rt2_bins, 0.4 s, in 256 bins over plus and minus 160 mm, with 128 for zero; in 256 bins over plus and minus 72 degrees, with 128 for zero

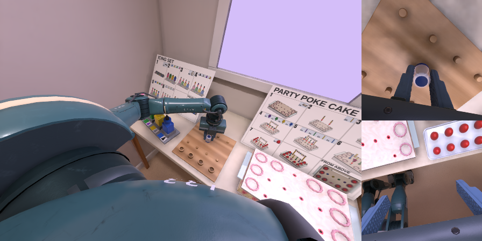R 300 -361 293, 0 0 -100, 0 -100 0, 110. L 465 161 32, 0 0 -100, 45 -89 0, 25. Base. Head 38 46. Camera 93 50 533, 55 43 -72, 62 -79 0

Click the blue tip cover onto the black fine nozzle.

0 128 128 128 128 128 128 0 124 139 150 128 128 128 216 128 128 128 128 128
